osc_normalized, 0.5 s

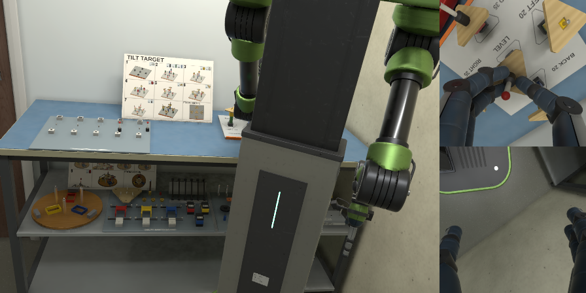R 129 -221 758, 20 0 -98, 98 0 20, 126, tips 0 -75 146, 12 74 147, -12 74 147. L 605 300 988, -3 -2 -100, 36 93 -2, 7, tips 0 12 144, 12 -13 146, -12 -11 146. Base. Camera -1010 -96 1509, 86 28 -42, 36 -93 12

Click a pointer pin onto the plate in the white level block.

[0.000, 0.000, 0.000, 0.000, 0.000, 0.000, -1.00, 0.000, 0.000, 0.000, 0.000, 0.000, 0.000, 0.000, 0.000, 0.000, 0.002, -0.002, 0.035, 0.024, -0.006, 0.000, 0.76, 0.000, 0.023, 0.004, 0.000, -0.016, 0.001, 0.000, -0.020, 0.000, 0.000, 0.000, 0.000]
